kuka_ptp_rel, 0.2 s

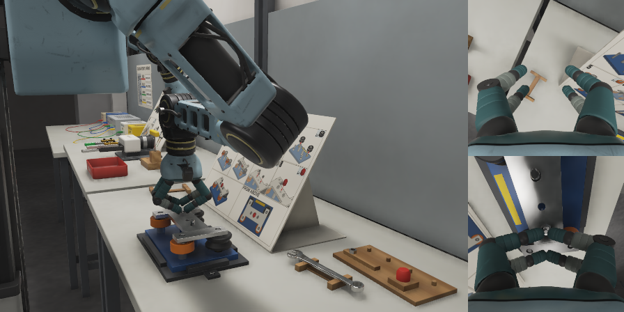R joints 45 8 -93 105 -136 89 106, 248 81 63, 1 9 -100, -99 15 1, 3, tips 19 -10 109, 19 10 109, -19 6 107, -19 -6 107. L joints 24 111 -45 134 -120 50 -16, 397 429 225, 43 20 -88, 42 -91 0, 56, tips 19 36 131, 19 -36 131, -19 -36 131, -19 36 131. Torso joints 841. Base. Camera -11 -735 353, 42 89 -19, 90 -43 0

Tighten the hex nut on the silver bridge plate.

R: PTP_REL {A1 -4.77, A2 -0.32, A3 3.82, A4 -0.21, A5 -5.42, A6 4.21, A7 20.41}
R: GRIP(0.0)
L: PTP_REL {A1 0.00, A2 0.03, A3 -0.04, A4 -0.01, A5 0.01, A6 -0.07, A7 -0.02}
